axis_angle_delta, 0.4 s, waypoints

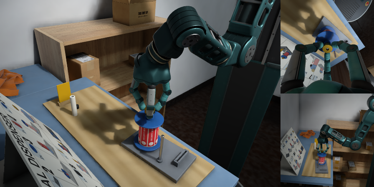R 409 -161 1010, -1 0 -100, -4 100 0, 29, tips 0 -22 152, 19 11 152, -20 12 152. Camera 827 84 1344, -72 -48 -51, -57 82 4

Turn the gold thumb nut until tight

position: -0.1 0.0 -0.1; rotation: 0.00 -0.01 1.00 49.7; gripper: 2.5; thumb: 0.0 0.4 0.1; index: 0.3 0.1 0.1; middle: 0.3 -0.2 0.0
